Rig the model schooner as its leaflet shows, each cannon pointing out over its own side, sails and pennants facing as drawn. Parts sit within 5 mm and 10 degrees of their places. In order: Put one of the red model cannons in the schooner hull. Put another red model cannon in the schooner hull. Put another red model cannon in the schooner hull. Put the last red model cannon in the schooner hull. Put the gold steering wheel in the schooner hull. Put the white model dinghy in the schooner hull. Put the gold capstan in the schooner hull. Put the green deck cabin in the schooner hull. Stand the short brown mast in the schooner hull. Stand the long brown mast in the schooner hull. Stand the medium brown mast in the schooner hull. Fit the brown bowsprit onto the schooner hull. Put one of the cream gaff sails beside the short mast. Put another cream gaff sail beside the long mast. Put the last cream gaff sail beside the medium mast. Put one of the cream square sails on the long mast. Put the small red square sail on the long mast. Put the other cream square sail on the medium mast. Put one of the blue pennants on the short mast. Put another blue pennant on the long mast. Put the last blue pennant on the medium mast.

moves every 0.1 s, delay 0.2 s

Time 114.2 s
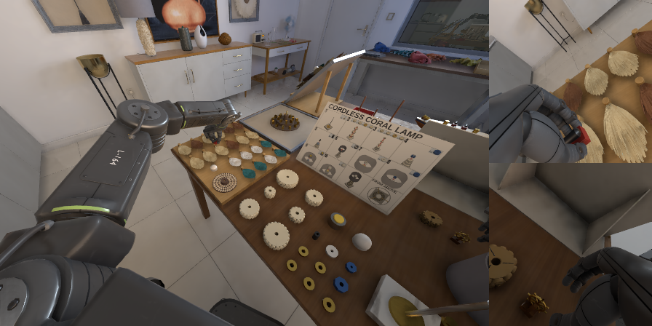C544 R679624300500600500584500555034t513516604i520562605m505562605r491534555l482533550e625554225 L466612404500600500578500438013t512475604i519450605m505450605r491464547l482465543e442548327

R496522503500506500500
R498522501500503500500
R499521500
R499519499
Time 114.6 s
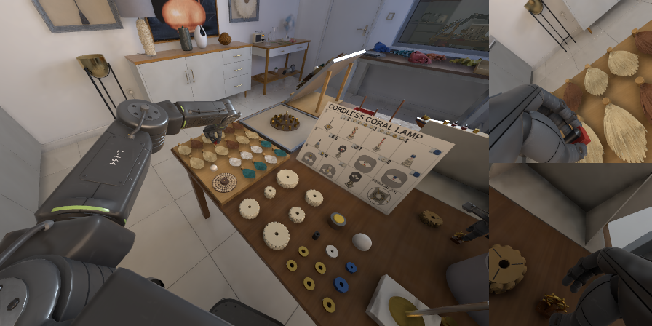C544 R677631302500600500591500542034t513516604i520562605m505562605r491534555l482533550e624556230 L466612404500600500578500438013t512475604i520450605m505450605r491464547l482465543e442548327

R499518499
R498512499
hold
hold
